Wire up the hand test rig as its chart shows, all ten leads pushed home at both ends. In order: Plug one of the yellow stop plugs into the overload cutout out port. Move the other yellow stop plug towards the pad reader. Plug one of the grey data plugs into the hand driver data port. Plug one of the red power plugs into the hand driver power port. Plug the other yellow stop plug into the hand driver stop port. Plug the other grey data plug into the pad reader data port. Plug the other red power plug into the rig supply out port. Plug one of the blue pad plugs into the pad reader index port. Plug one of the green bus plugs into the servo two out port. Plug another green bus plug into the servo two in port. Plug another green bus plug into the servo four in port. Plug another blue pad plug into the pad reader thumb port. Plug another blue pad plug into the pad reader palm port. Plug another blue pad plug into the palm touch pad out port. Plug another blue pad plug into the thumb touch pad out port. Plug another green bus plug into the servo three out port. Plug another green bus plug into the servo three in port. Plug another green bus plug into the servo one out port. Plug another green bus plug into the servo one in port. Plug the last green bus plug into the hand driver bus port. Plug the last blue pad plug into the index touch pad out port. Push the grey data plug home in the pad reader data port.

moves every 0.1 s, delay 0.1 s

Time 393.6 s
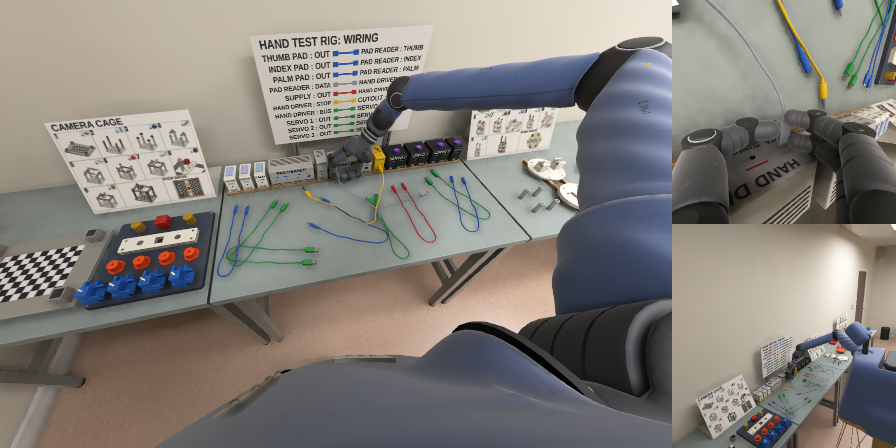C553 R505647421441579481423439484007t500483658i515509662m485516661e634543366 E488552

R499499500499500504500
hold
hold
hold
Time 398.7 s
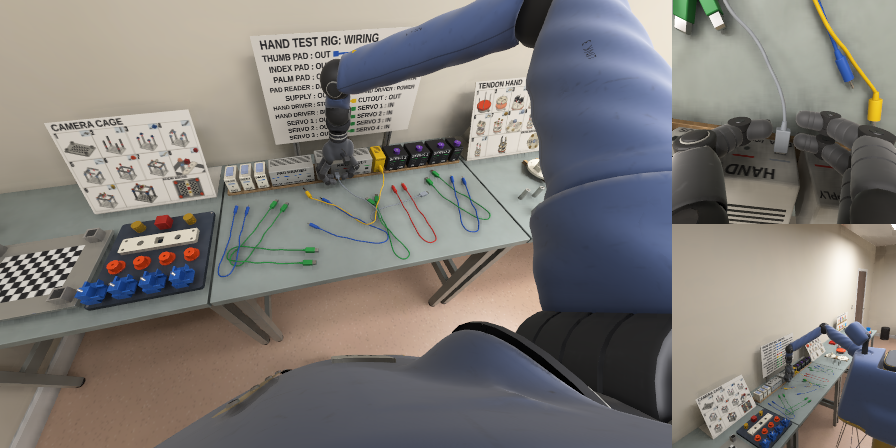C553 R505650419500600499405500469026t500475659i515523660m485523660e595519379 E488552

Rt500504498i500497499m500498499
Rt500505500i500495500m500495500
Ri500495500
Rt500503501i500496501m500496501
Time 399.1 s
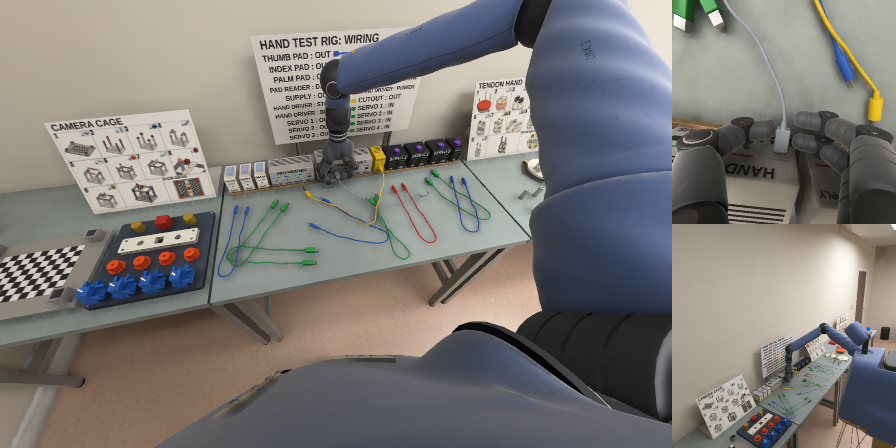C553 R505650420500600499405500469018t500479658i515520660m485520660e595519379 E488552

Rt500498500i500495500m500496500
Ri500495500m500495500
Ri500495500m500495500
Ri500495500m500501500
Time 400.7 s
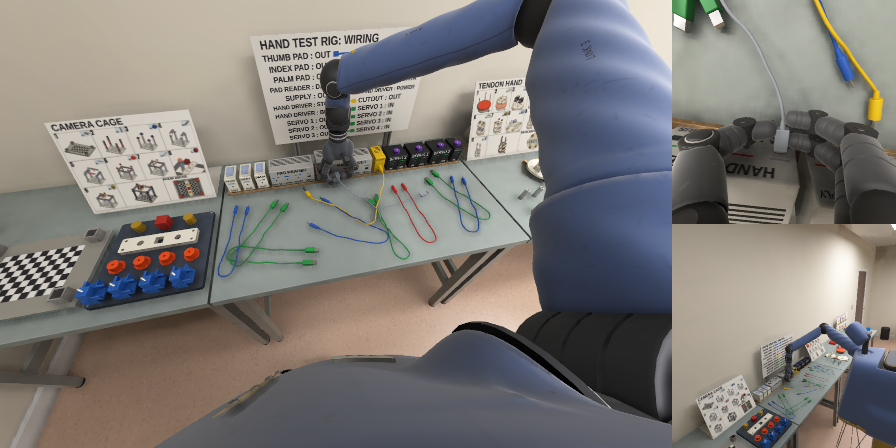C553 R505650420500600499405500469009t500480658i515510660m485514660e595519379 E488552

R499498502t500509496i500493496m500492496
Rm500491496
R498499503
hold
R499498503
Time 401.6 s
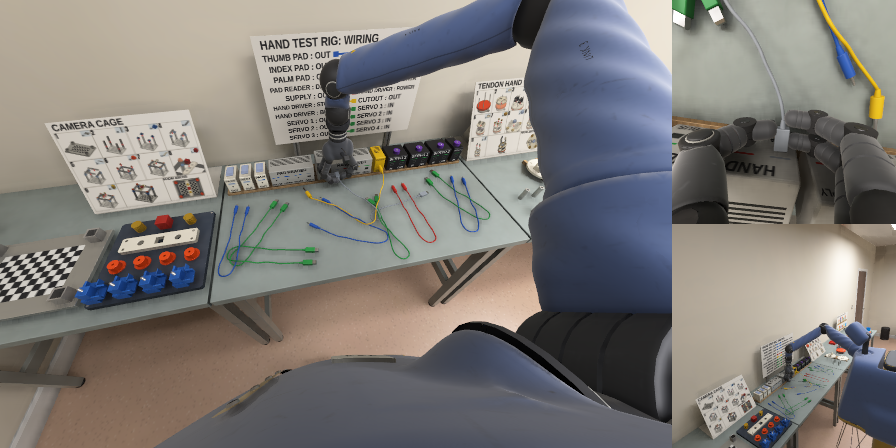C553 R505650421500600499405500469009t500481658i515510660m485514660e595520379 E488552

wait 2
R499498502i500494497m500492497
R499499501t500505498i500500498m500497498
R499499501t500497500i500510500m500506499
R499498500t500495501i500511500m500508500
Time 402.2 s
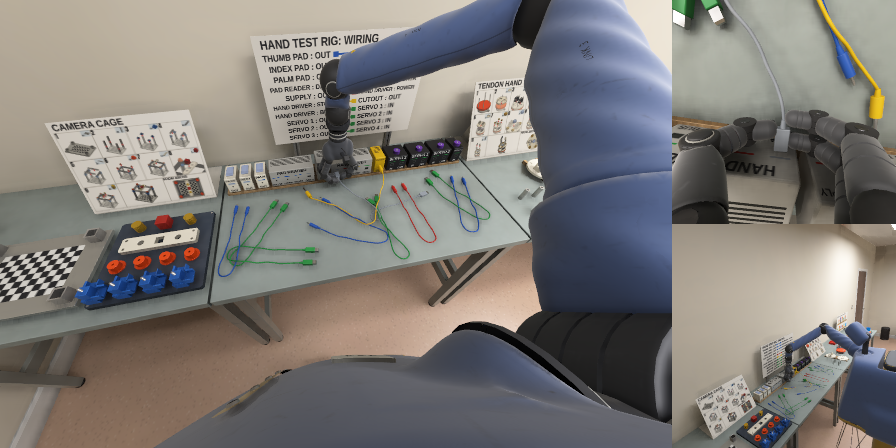C553 R505650421500600500405500469010t500481658i515511660m485515660e595520379 E488552

Rt500494501i500512500m500508500
Rt500497500i500506500m500504500
R500494498
R501489496
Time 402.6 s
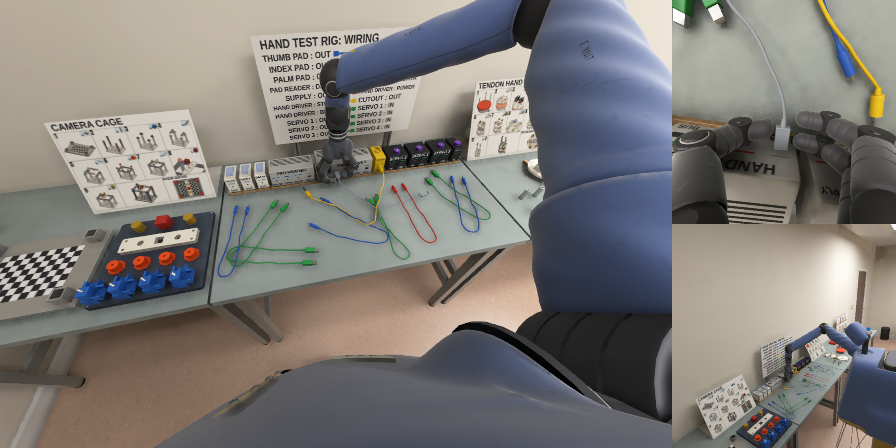C553 R505650421500600499405500469025t500476659i515523660m485523660e595520379 E488552

R501480495
R503474494500501500500t500497500i500503500m500503500
R510474493500503500500e512487492
R517479494500505500500m500503500
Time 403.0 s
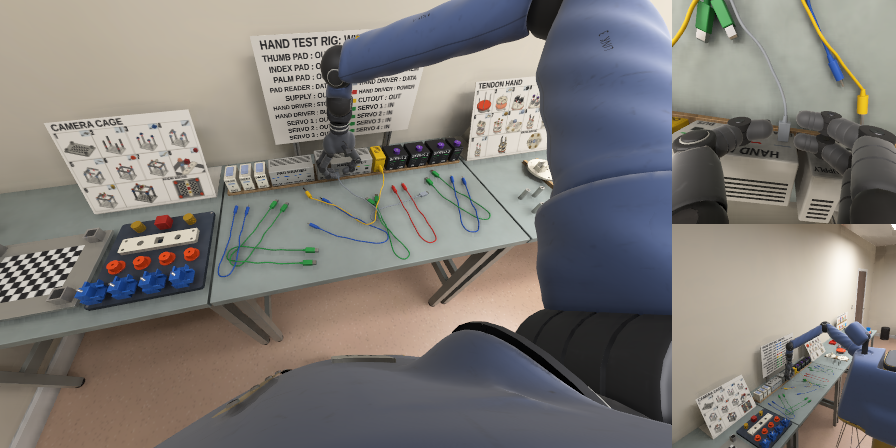C553 R508640419500600500404500471029t500474659i515525660m485525660e600514376 E488552

R512487497
R504495499
hold
hold
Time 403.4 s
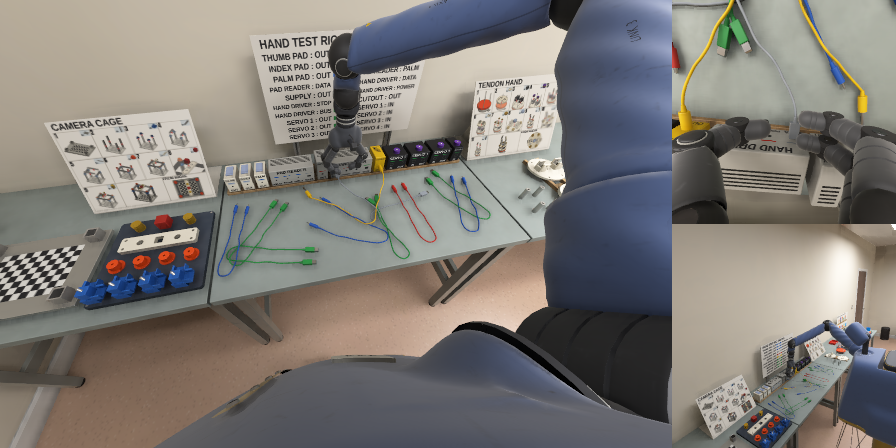C553 R511637418500600500403500474031t500473659i515526660m485526660e603512374 E488552

R516498497500505499500t500496500i500504500m500503500
R533498495500510499500
R540498495500511500500t500491503i500511505m500511505e535504487
R539497495500511500500t500496502i500503500m500503500
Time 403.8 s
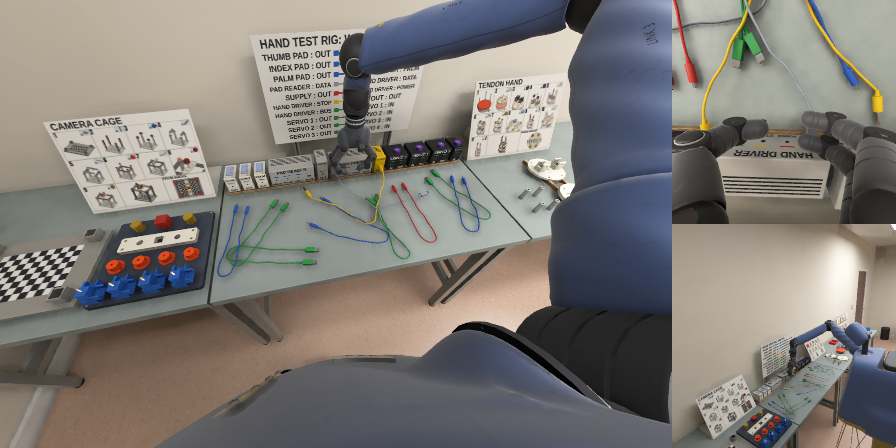C553 R521637417500600499401500483037t500469659i515529660m485529660e609513372 E488552

R537497496500511500500t500494503i500509506m500509506
R536498497500511500500t500494505i500507506m500507506e531505486
R537498497500511499500t500486515i500509513m500509513
R537498497500511499500t500494508i500503503m500503503
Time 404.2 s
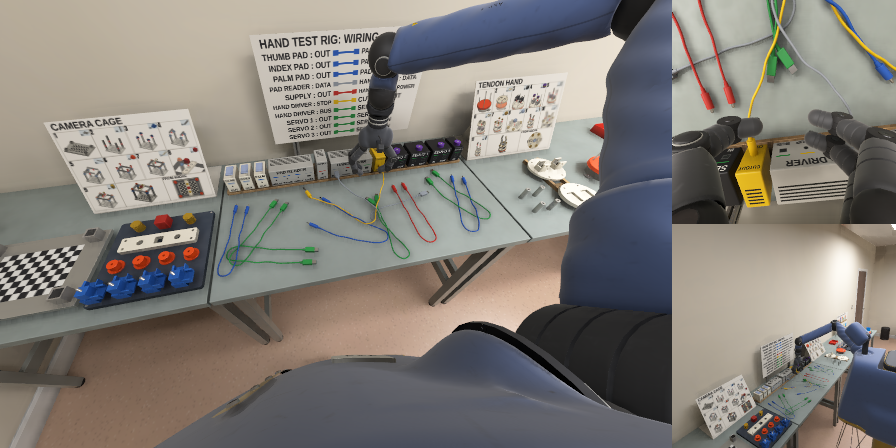C553 R537636416500600500400500500057t500461665i515540668m485540668e624514365 E488552

R534504497500510500500t500494508i500504506m500504506
R528510498500508500500t500491504i500511505m500512505e520509490
R517517499500504499500t500490503m500511505
R506521500i500508502m500508502
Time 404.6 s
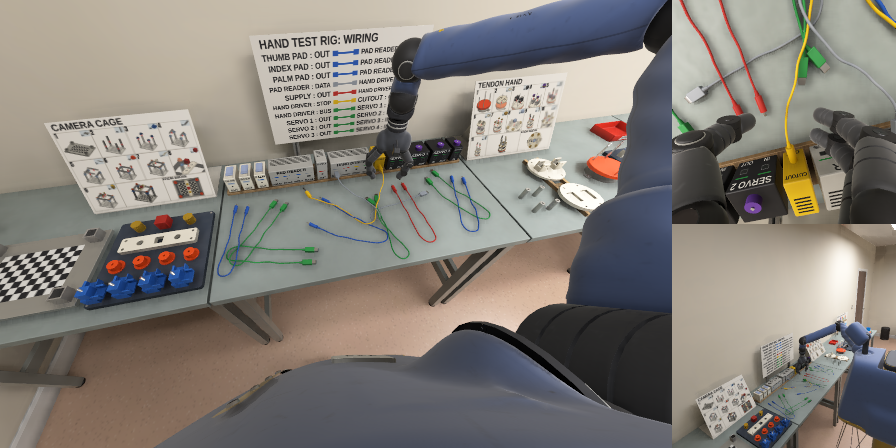C553 R551640416500600500401500514079t500448676i515550677m485550677e635517359 E488552

R501518500t500497500i500504501m500504501
R500511499
R499505498501501500500t500499500
R499503498
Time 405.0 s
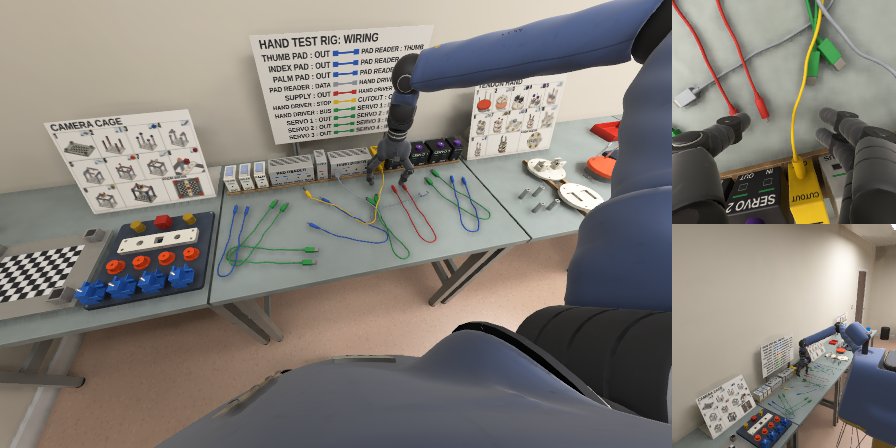C553 R552647416500600500401500514089t500444677i515555678m485555678e636521360 E488552

R499504498
R499507499t500497500i500502500m500502500
R501506500
R504503501t500496500i500504500m500504500
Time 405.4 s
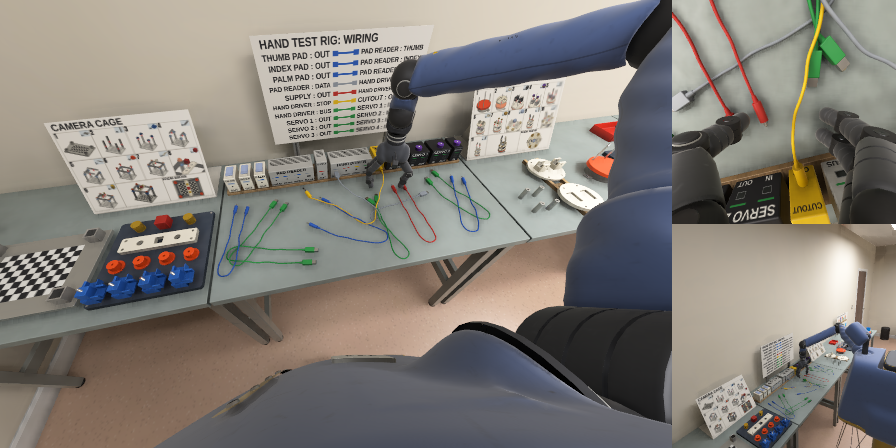C553 R552650416500600500401500515092t500442677i515556678m485556678e636523361 E488552

R507500501t500496500i500505500m500505500
R508498502
R508498502t500495500i500505500m500505500e504500497
R508499502i500503500m500503500
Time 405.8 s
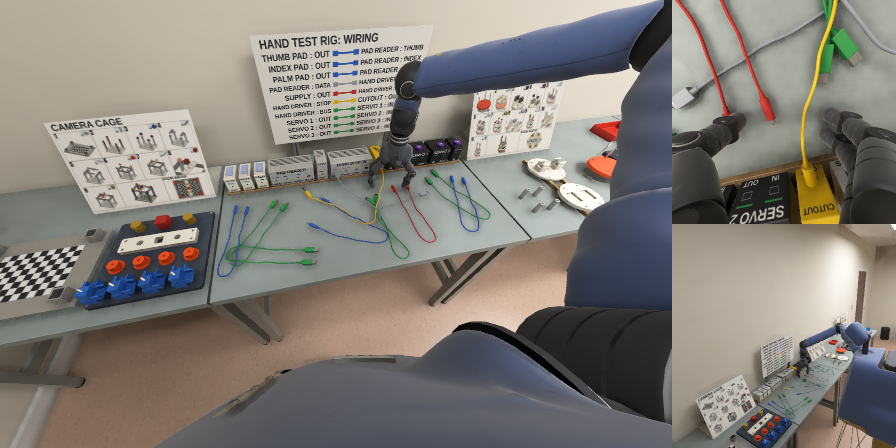C553 R555651417500600500401500515101t500438677i515561678m485561678e637524360 E488552

R506498502t500496500i500504500m500504500
R504498501
hold
R500498499
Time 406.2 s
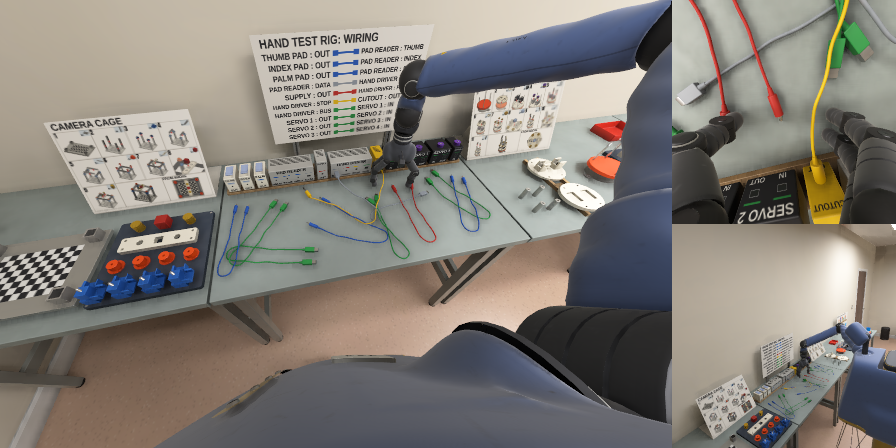C553 R558651418500600500401500515109t500434677i515565678m485565678e639523359 E488552

hold
hold
R499495499
R499491499
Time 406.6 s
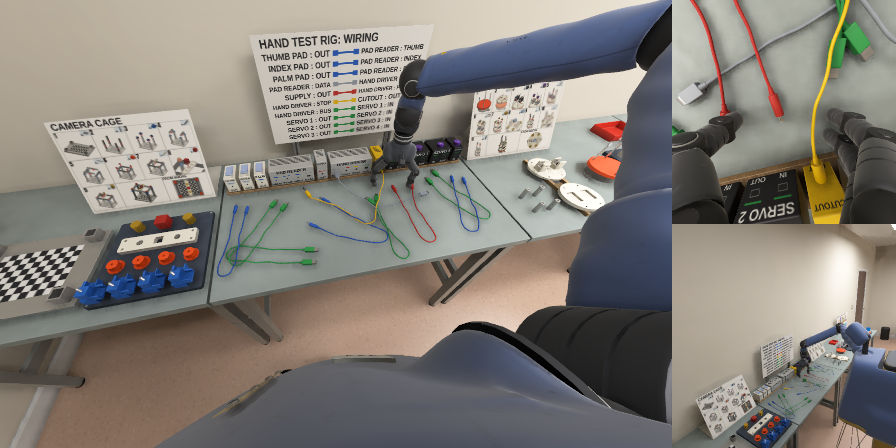C553 R558651418500600500401500515109t500434677i515565678m485565678e639523359 E488552

R498485499
R499481498500499500500t500504500i500497500m500497500
R503481498500497500500t500506500i500499500m500499500
R507485498500496500500t500509500i500496500m500496500e505493495
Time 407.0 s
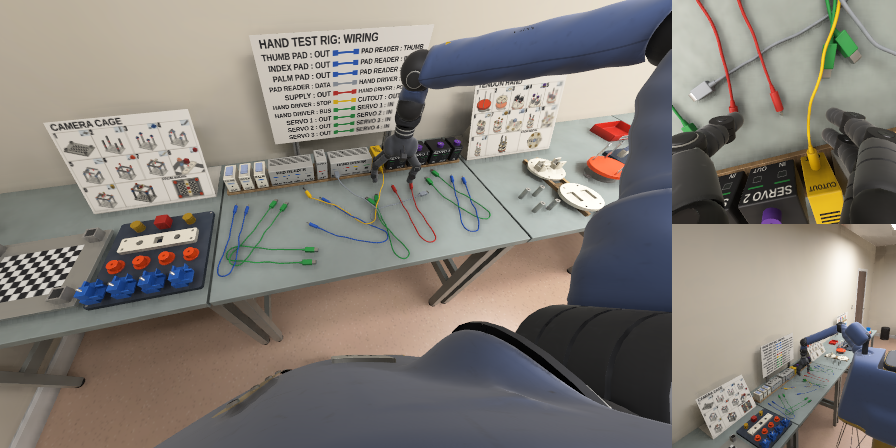C553 R558644418500600500401500514106t500436677i515564678m485564678e640521358 E488552

R512492497500494500500t500506500i500494500m500494500
R516499496500491500500t500507500i500489500m500489500
R519503496500490499500t500506500i500488500m500489500
R519503497500491499500t500505500i500488500m500489500
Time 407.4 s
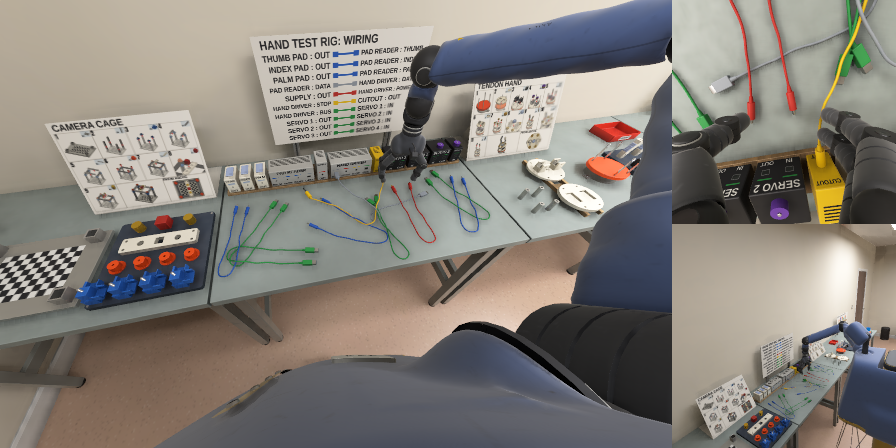C553 R565643417500600500400500501086t500445677i515554678m485555678e645520353 E488552

R518503497500491500500t500505500i500488493m500488495
R519503496500490500500t500506498i500488487m500488489
R519503496500490500500t500511490i500488483m500487483e510502491
R517504496500491500500t500512485i500489488m500489487
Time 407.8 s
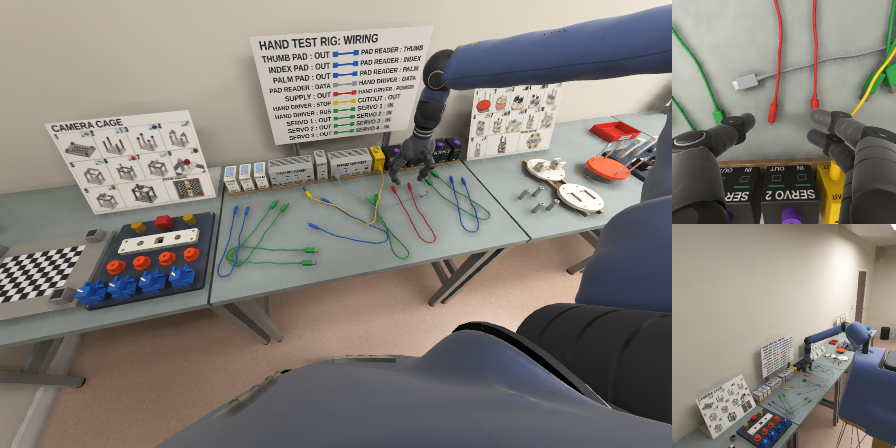C553 R573645416500600500401500488065t500452675i515539668m485540670e649522350 E488552

R511507497500494499500t500512485i500489494m500490493
R506511498500497499500t500509491i500490499m500490498
R501510499t500506496i500490500m500489499
R500507499t500504499i500495500m500495500
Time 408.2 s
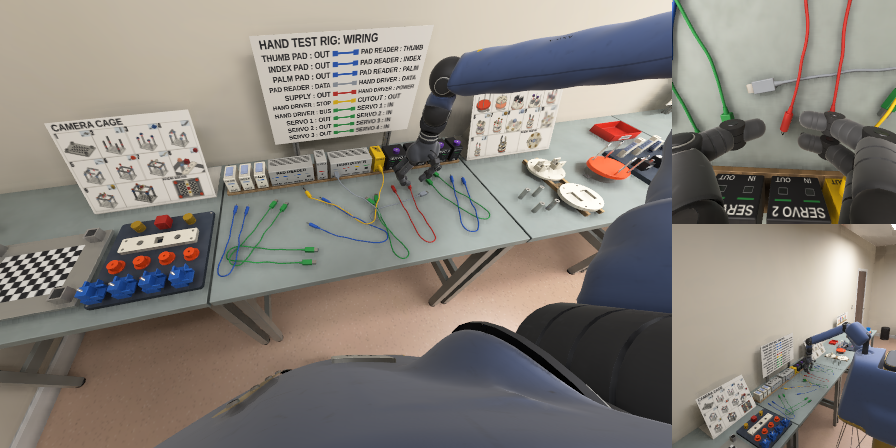C553 R577649415500600500402500480036t500467659i515526660m485527660e652522348 E488552

R499502499t500506500i500496500m500496500
R499499499t500507500
R499498499t500505500m500498500
Rt500504500
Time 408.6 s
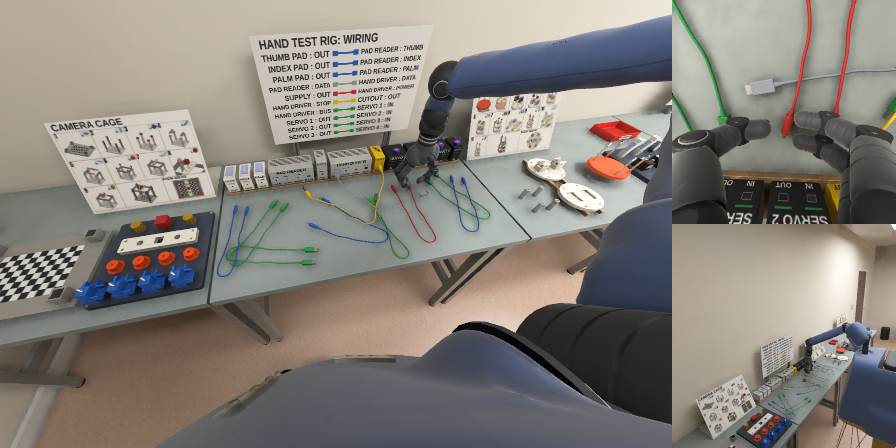C553 R577651416500600500402500480023t500475658i515520660m485521660e652523349 E488552

Rt500499500i500499500
Rt500502499i500497499m500497499
Rt500501500i500499500m500499500
R499500498500501500500t500504499i500498499m500497499
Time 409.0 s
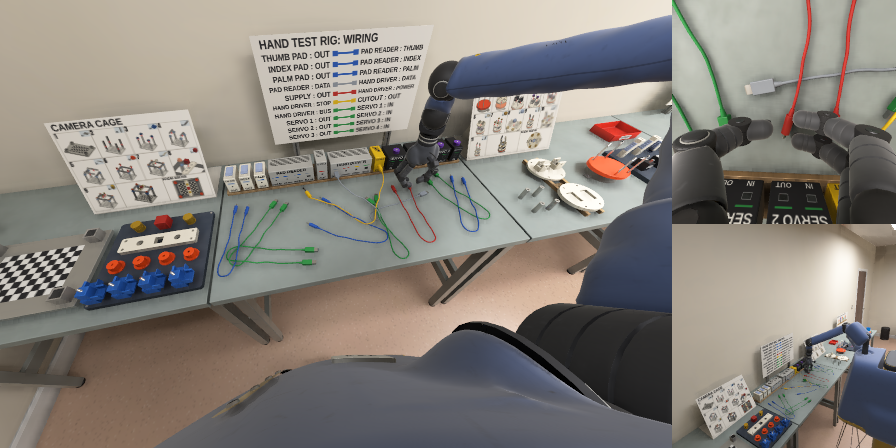C553 R577651416500600500402500480021t500476658i515519660m485519660e652524349 E488552

R498502497500502500500t500502501i500502501m500501501
R497503496500503500500
R497502496500503500500
R497502496501504500500m500501500
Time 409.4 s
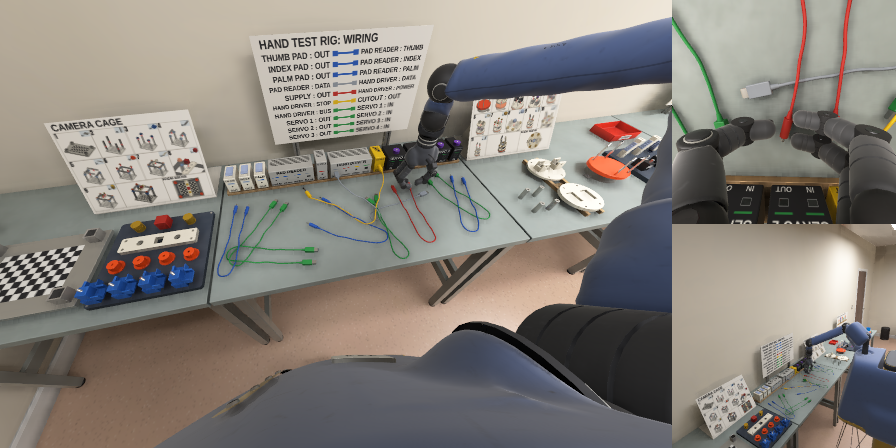C553 R577652415500600500401500483019t500478659i515520660m485520660e652524349 E488552

R497503497
R498504498
R499504499
R500503499
